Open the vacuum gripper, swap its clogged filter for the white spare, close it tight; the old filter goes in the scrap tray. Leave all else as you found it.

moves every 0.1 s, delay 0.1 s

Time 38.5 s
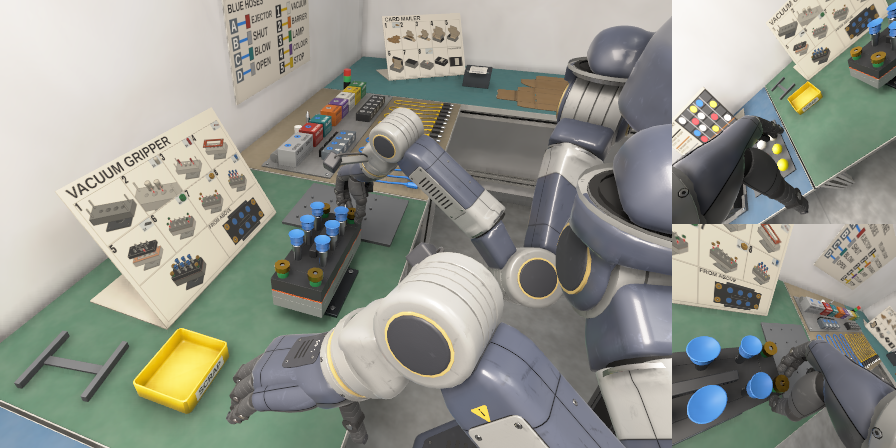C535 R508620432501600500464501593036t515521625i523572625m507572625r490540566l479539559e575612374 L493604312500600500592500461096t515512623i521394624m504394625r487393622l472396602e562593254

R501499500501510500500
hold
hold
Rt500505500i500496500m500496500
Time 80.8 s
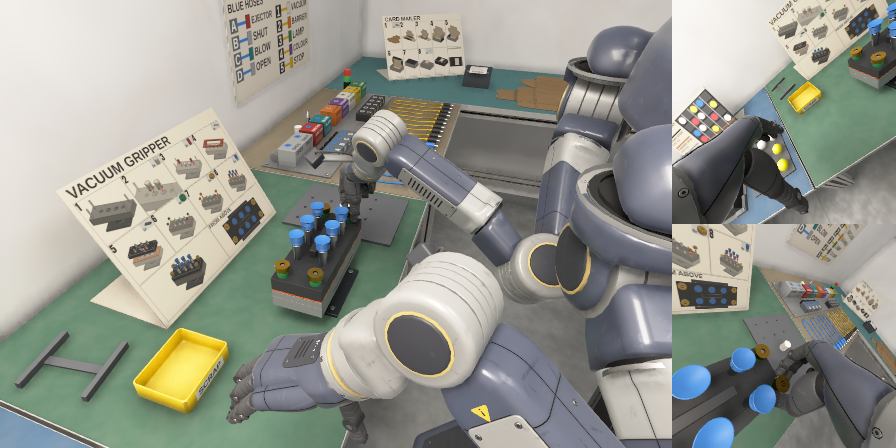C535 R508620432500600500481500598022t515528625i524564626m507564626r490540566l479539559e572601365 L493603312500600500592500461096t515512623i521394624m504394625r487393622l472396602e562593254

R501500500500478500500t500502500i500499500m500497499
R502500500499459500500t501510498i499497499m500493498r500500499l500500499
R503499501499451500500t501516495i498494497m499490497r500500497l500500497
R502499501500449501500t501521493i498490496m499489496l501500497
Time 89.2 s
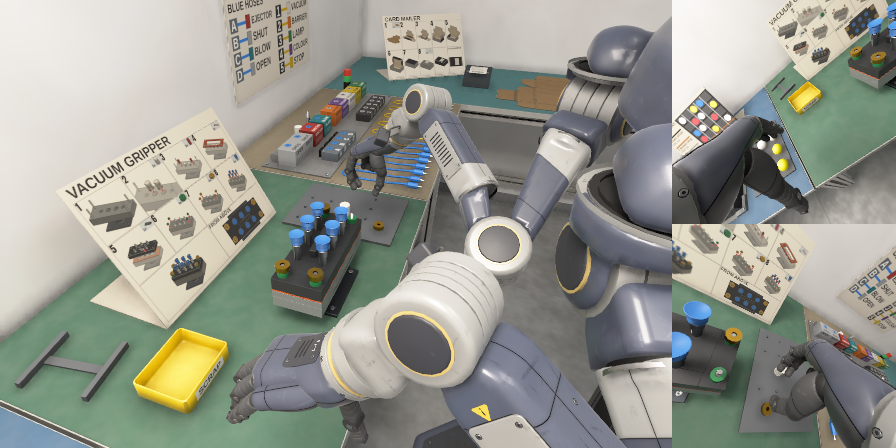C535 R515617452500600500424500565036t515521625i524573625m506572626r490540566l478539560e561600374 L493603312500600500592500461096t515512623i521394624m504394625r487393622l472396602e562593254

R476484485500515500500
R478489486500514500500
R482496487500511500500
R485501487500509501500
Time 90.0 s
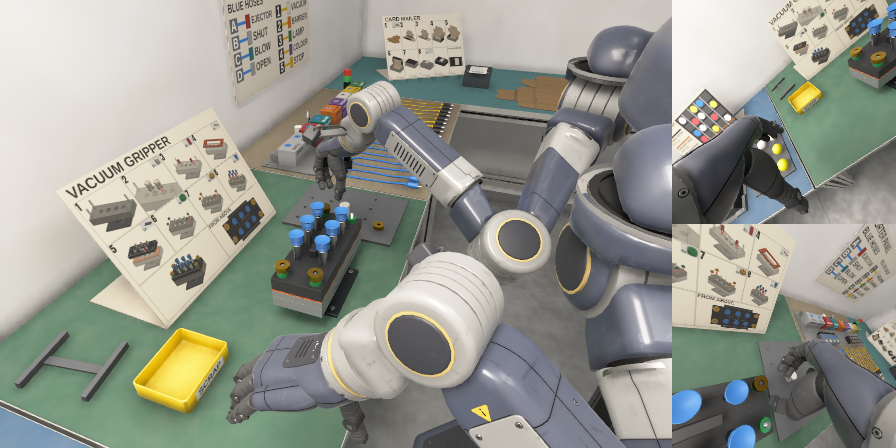C535 R497612439500600500452500588036t515521625i524573625m506572626r490540566l478539560e561593368 L493603312500600500592500461096t515512623i521394624m504394625r487393622l472396602e562593254

hold
hold
hold
hold
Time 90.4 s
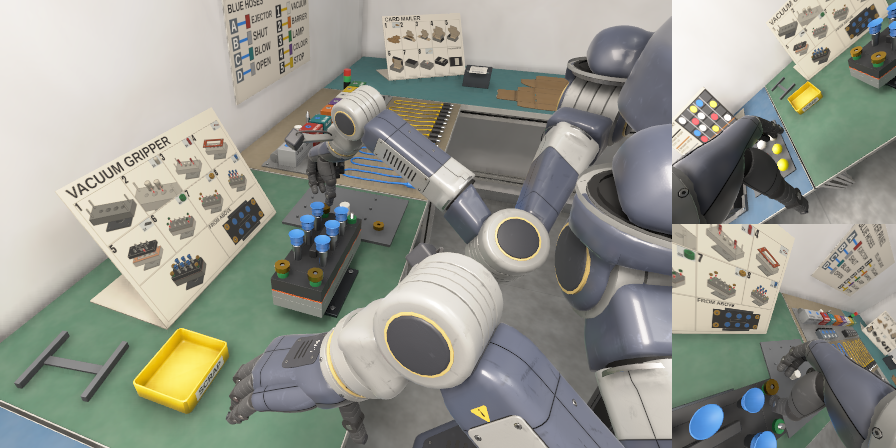C535 R494612437500600501458500591036t515521625i524573625m506572626r490540566l478539560e561593368 L493604312500600500592500461096t515512623i521394624m504394625r487393622l472396602e562593254

hold
R501504501
R501509501
R501512501e503504499
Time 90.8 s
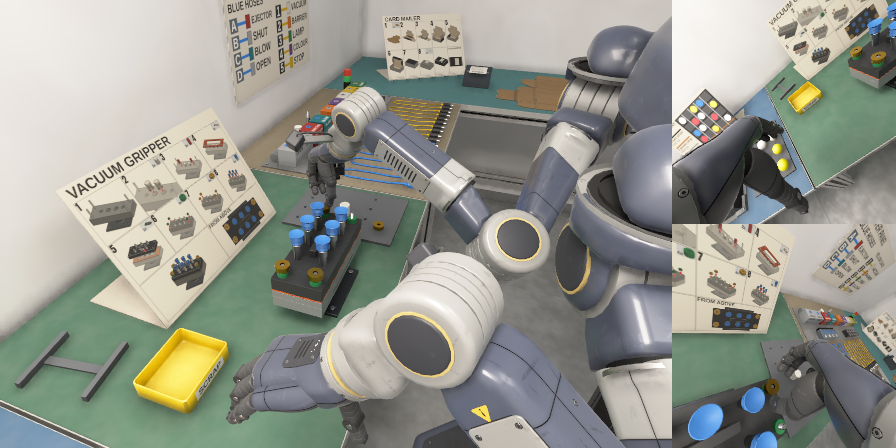C535 R494614437500600500458500591036t515521625i524573625m506572626r490540566l478539560e561593368 L493604312500600500592500461096t515512623i521394624m504394625r487393622l472396602e562593254

R501512500
R501511500
R501510500
hold
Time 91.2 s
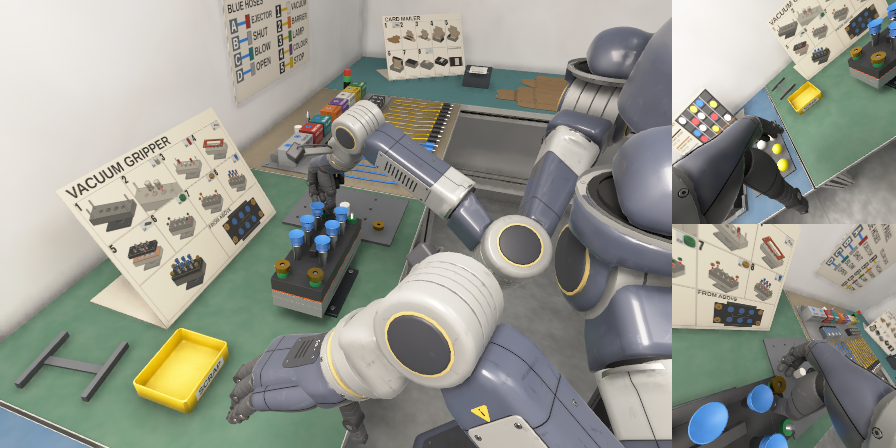C535 R494619437500600500458500591036t515521625i524573625m506572626r490540566l478539560e563596368 L493603312500600500592500461096t515512623i521394624m504394625r487393622l472396602e562593253

hold
hold
Rt500505500i500495500m500495500
R502500501
Rt500505500i500495500m500494500
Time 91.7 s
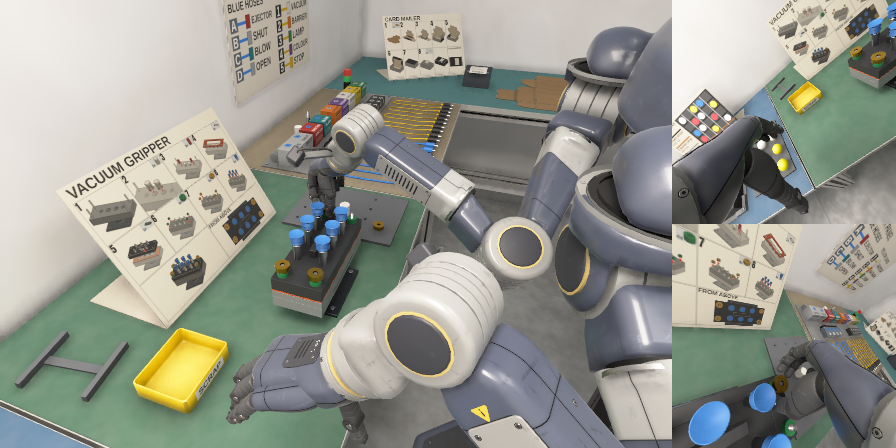C535 R494620437500600500458500591031t515524625i524570625m506570626r490540566l478539560e563597368 L493603312500600500592500461096t515512623i521394624m504394625r487393622l472396602e562593253

Rt500505500i500495500m500494500
Rt500505500i500495500m500494500
Rt500500499i500495500m500494500
Rt500499500i500494500m500499500
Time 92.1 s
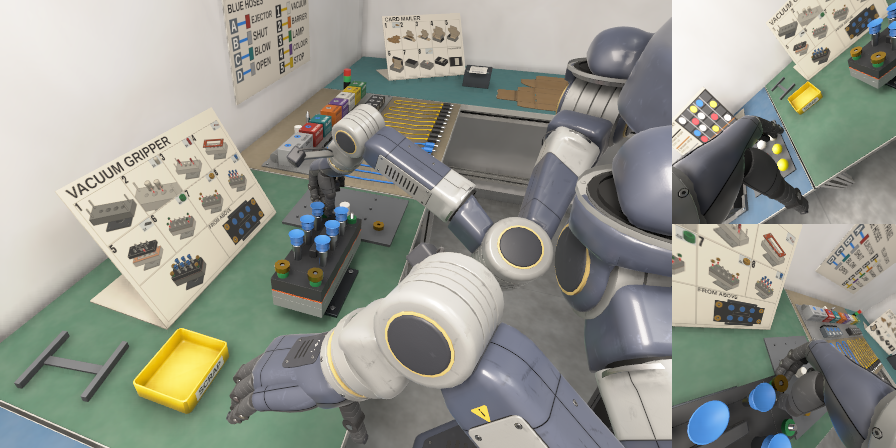C535 R494620437500600501458500591022t515527625i524563626m506563626r490540566l478539560e563597368 L493603312500600500592500461096t515512623i521394624m504394625r487393622l472396602e562593253

Rt502519494i498492497m500491495r500500499l501500499
Rt504538485i497484494m499483491r500500497l501500497
Rt505543479i497481492m499480490
R501499500500489500500t504535485i497484494m499484492r500500497l501500497
R500499500499469500500m499483492r500500497
R500499500499456500500t508540480i496480492m498480490l500500498
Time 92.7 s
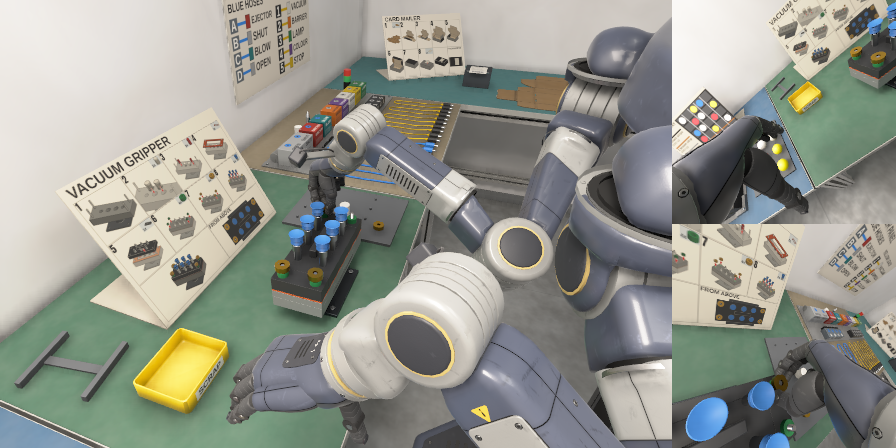C535 R494620437501600501452500588017t513530624i525562625m507562625r490540563l479539557e564597369 L493603312500600500592500461096t515512623i521394624m504394625r487393622l472396602e562593253

R500499500500452501500t508542478i497478490m498479489r500500497l500500498
R500499499500450501500t508545474i496477489m497478487l500500498
R500499498500449500500m494477488r500501497l500501498e477497524
R501499498500449500500m495478488l500501498
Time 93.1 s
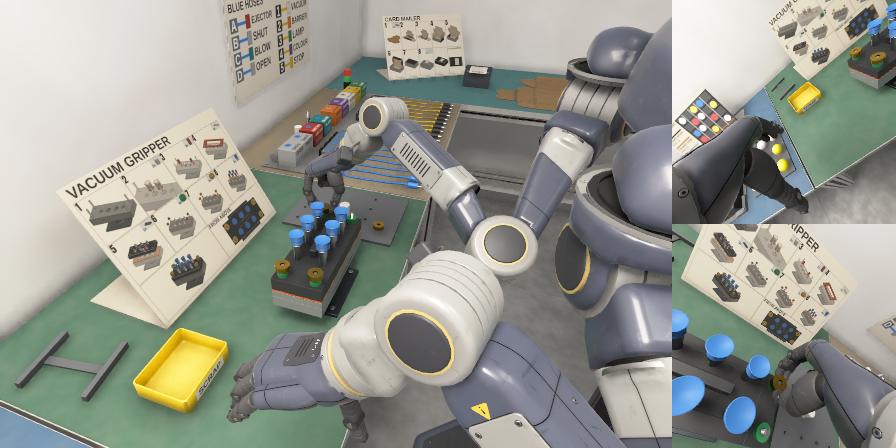C535 R494620437500600500406500535017t514530624i523562625m510561625r490540560l479539554e560599374 L493603313500600500592500461096t515512623i521394624m504394625r487393622l472396602e562593254

R501499500499449501500i502474489m499480489r500501498l500501498
R501499499499456501500e476494533
R501499497499476501500t500544475m498481490r500501499l500501499
R502499496499493500500i495476490m495480489
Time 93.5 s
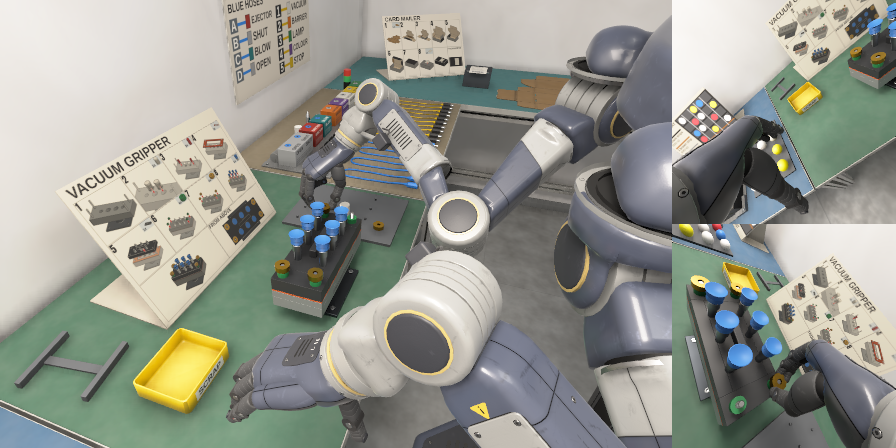C535 R494620438500600501407500464016t520531624i525563625m510560624r490541557l479541552e549597388 L493604313500600500592500461096t515512623i521394624m504394625r487393622l472396602e562593254

hold
R502499498t508545475i495478490m495478488r499501499
Rt506529488i500485494m498486493
Rt501505499i502496499m501497499r500499500
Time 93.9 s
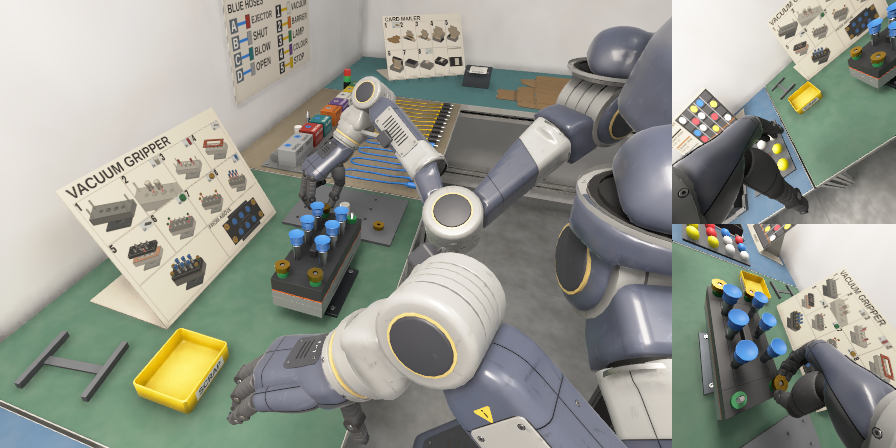C535 R494620437499600500409499457016t512531624i520563625m507561625r490542556l478541551e548597389 L493603312500600500592500461096t515512623i521394624m504394625r487393622l472396602e562593254

Rt500499500i502501500m501501500r501499501
Rt500498500i501502500m502503500
Rt500498499i501503500m501503500
Rt501495499i500506500m501506500r500500501l500499501
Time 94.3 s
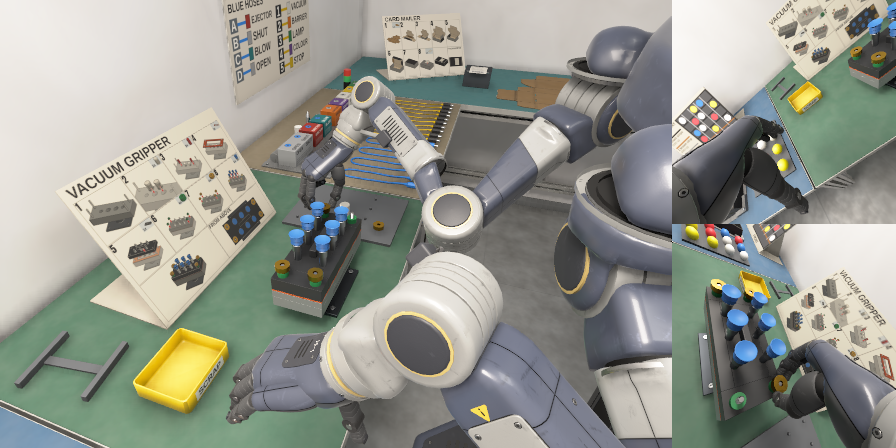C535 R494620437499600500409499458022t513527624i523564625m508563625r491541557l478542551e548596389 L493604312500600500592500461096t515512623i521394624m504394625r487393622l472396602e562593254

Rt502492500i500507500m499509500r499500503l500500503
Rt502495501m498507500r499499503l500499503
Rt501498501m498503500r500499507l501497504
Rt501501500r500499505l501498505
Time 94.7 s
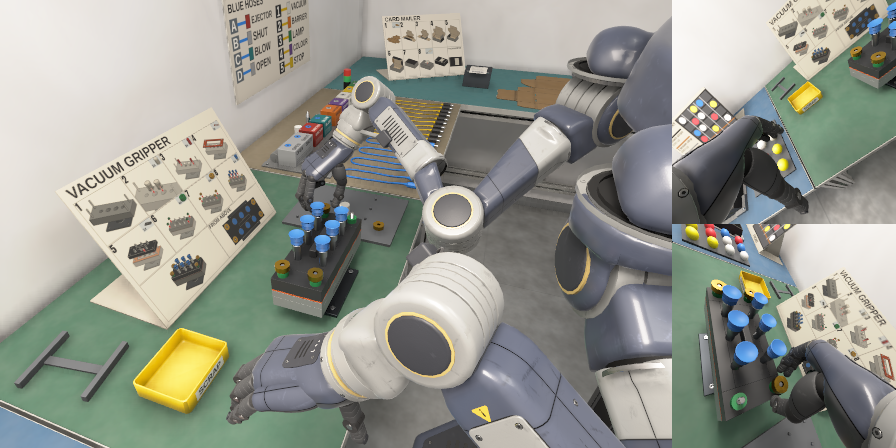C535 R494620437500600500409500458037t514520624i524571625m508572625r490541559l478541554e548596389 L493603312500600500592500461096t515512623i521394624m504394625r487393622l472396602e562593254

R501500501500508500500r500500504
R501500501500528500500r500500502l500501503
R502500500500545500500e524504465
R502499500500551500500l500500501
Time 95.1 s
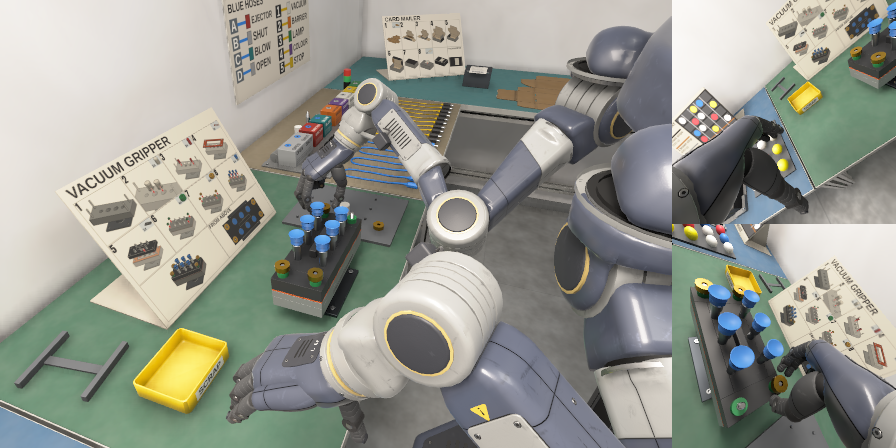C535 R494620437500600500403500476036t515521624i524572625m507572625r490540565l479539559e551598385 L493604312500600500592500461096t515512623i521394624m504394625r487393622l472396602e562593254

R502499500501551500500
R501499501501550500500
R500499501501549500500e516494480
R500499500501549500500
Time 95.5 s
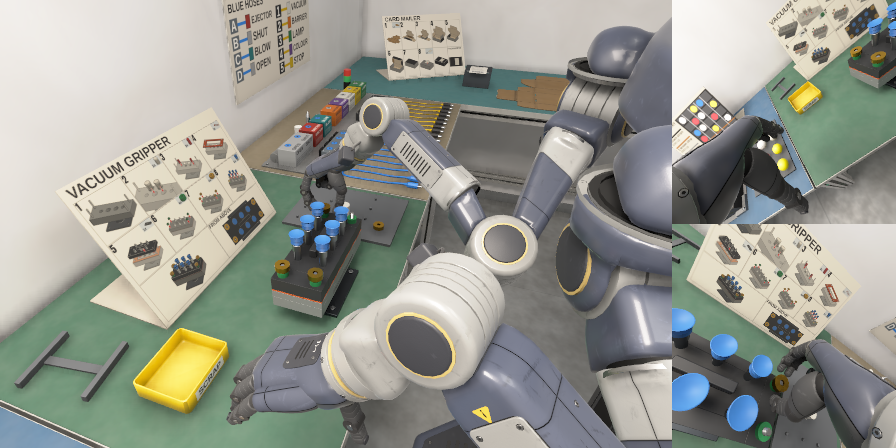C535 R494620437500600500414500551036t515521624i524572625m507572625r490540566l479539560e562598371 L493603312500600500592500461096t515512623i521394624m504394625r487393622l472396602e562593254

R501499500501544500500
R501499501501526500500
R501499501
hold
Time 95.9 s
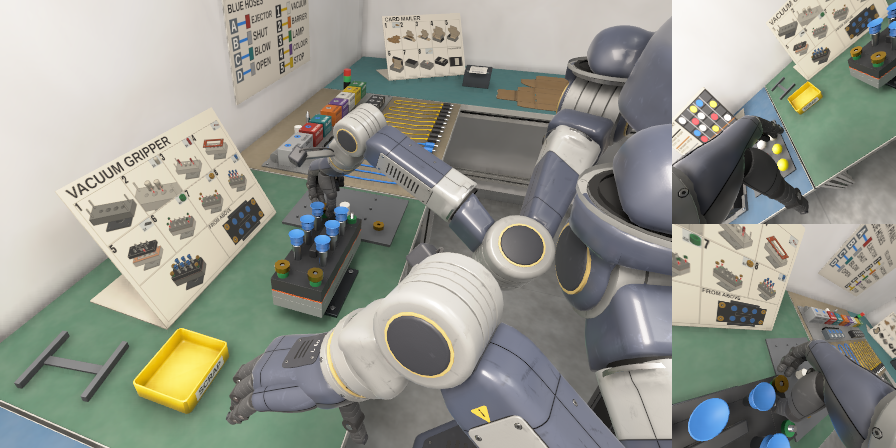C535 R494620437500600500457500590036t515521624i524572625m507572625r490540566l479539560e563596368 L493604312500600500592500461096t515512623i521394624m504394625r487393622l472396602e562593254

R502499501500500500500
Rt500504500i500496500m500495500
R501500500
Rt500504500i500496500m500495500
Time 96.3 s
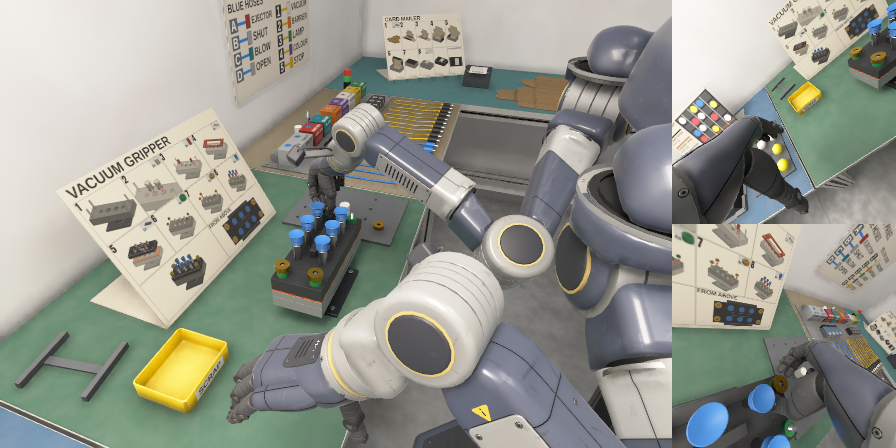C535 R494620437500600500458500591032t515523624i524570625m507570625r490540566l479539560e563596368 L493603312500600500592500461096t515512623i521394624m504394625r487393622l472396602e562593254

Rt500503500i500496500m500495500
Rt500503500i500496500m500495500
Rt500503500i500496500m500495500
Rt500499500i500496500m500497500
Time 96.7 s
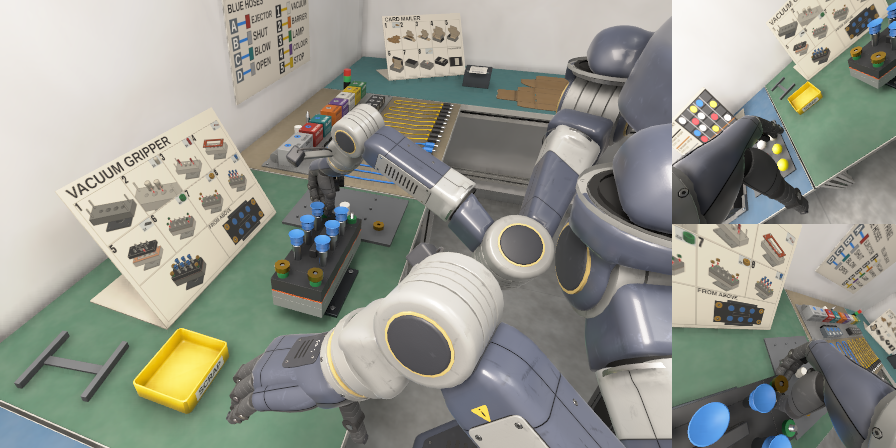C535 R494620437500600500458500591022t515527624i524564625m507564626r490540566l479539560e563596368 L493603312500600500592500461096t515512623i521394624m504394625r487393622l472396602e562593254

Ri500496500m500500499
R501500500500495500500t500502500i499500500m499498499
R501500500500477500500t500510498i499497499m499494498r500500499l500500498
R502500500499460500500t501512497i499495498m499493498r500500497l501500497
R502499500499453500500t500511497i500494498m500494498e493501507
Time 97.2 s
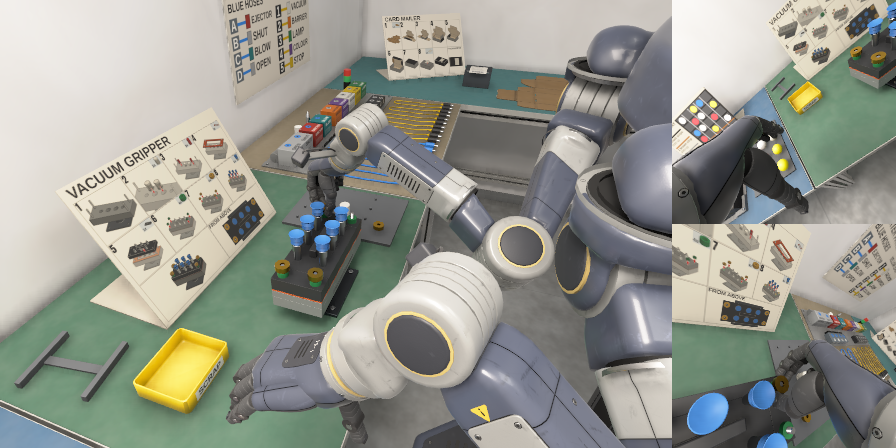C535 R494620437501600500444500583021t516527624i523563626m506562625r490540566l479539559e564597368 L493604312500600500592500461096t515512623i521394624m504394625r487393622l472396602e562593254

R501499500500451500500t500513496i499492497m500492497r500500497l501501497
R501499500500450501500t500515496i499491497r500500497
R502499500500449501500t500517495i499491497m500491496r500500497l500500498e473497529
R502499500500448501500t501518495i499490497m500491496r500500497l500500498
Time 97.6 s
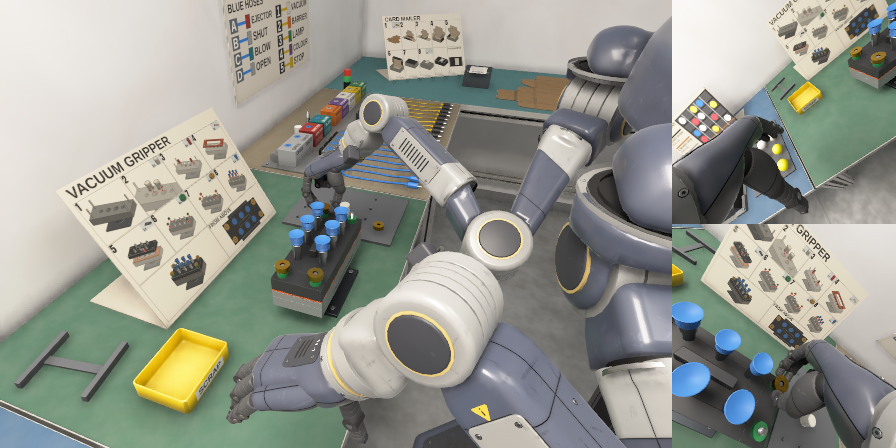C535 R494620437501600500403501524019t516528624i524563625m506562625r490540562l479540555e558598375 L493603312500600500592500461096t515512623i521394624m504394625r487393622l472396602e562593254

R502499501499451500500l500500498
R502499501499469500500i498491497r500501497l500501498
R502499501499489501500
R502499500500498501500
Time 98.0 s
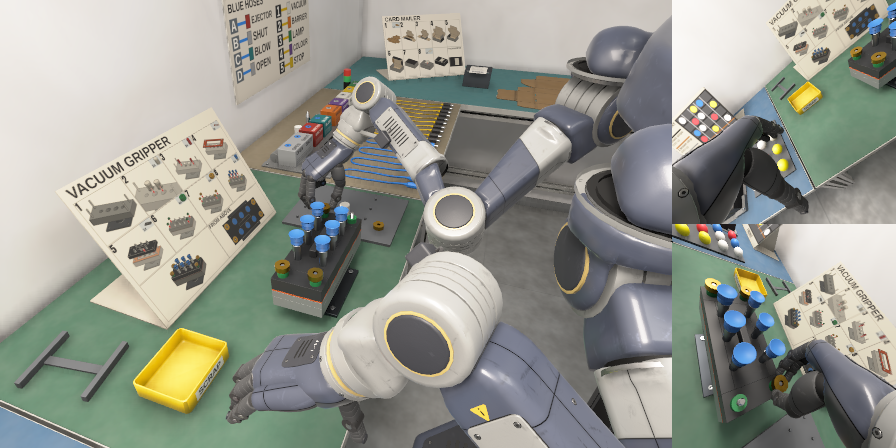C535 R494620437500600500409500459018t516529624i524563625m506561625r491540558l479540553e548596389 L493604312500600500592500461096t515512623i521394624m504394625r487393622l472396602e562593254

R502499500500500500500t500517495r499501499l500501499
Rt500514496i499492498m500493497
Rt500505499i500497499m500497499r500501500
Rt500499500i500501500m500501500r501499500l500499501
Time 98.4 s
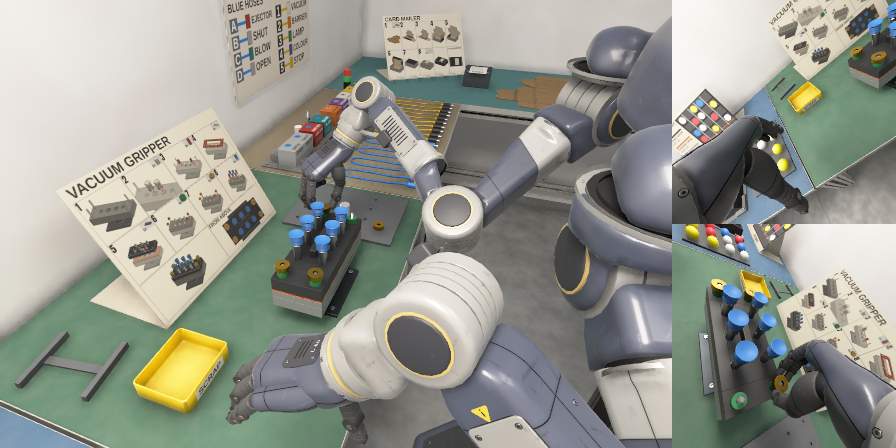C535 R494620437500600500409500458019t516529624i524563625m506562625r490541557l479541552e548596389 L493604312500600500592500461096t515512623i521394624m504394625r487393622l472396602e562593254

Rt500498500i500502500m500502500
Rt500497500i500503500m500503500
Rt500496500i500504500m500503500
Rt500495500i500506500m500508500r499500503l501499502
Rr499499504l501499504
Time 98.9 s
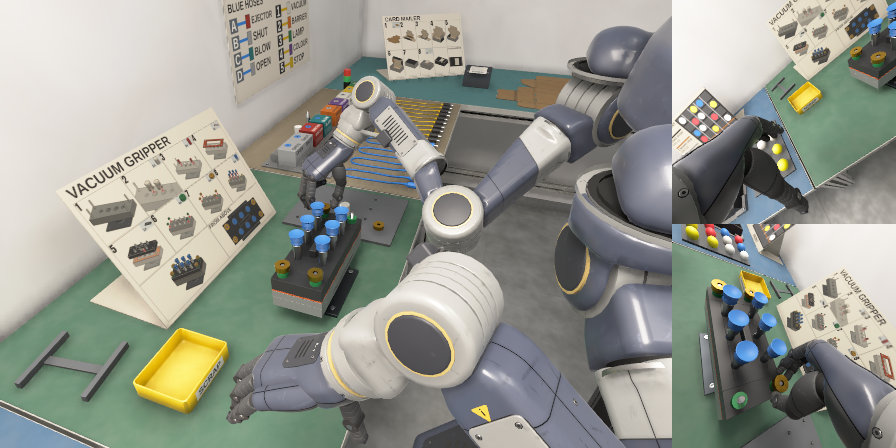C535 R494620437500600500409500458026t516525624i524567625m506566625r491540557l478540552e548596389 L493603312500600500592500461096t515512623i521394624m504394625r487393622l472396602e562593254

Rr499500507l500499503
Rt499499500m500501500r500500505
R501499501500502500500l500500502e500497497
R501500501500520500500r500500502
